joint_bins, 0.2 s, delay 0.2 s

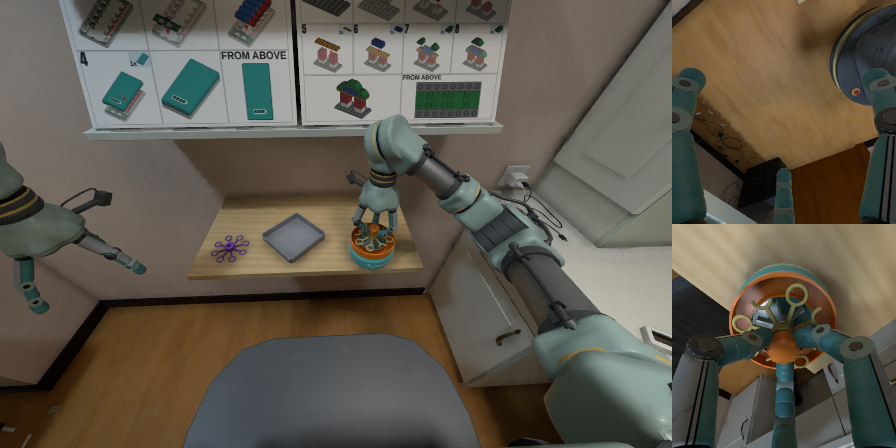R joints 72 23 -55 96 149 -165 -144, 513 -123 99, 0 0 -100, 22 -98 0, 23, tips 0 -20 145, 17 9 144, -16 11 144. L joints 77 79 -58 112 -139 140 -110, 377 452 150, 0 0 -100, 0 -100 0, 142, tips 0 82 147, 71 -41 147, -71 -41 147. Torso joints 279. Base. Head -3 44. Camera 106 -3 518, 72 -4 -70, -5 -100 0

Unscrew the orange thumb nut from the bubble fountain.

132 129 124 128 122 138 120 43 128 119 131 138 135 133 118 135 133 128 128 128 128 128 128 128 255 128 128 128 128 128 128 128 128 128 128 128 128 128 128 128
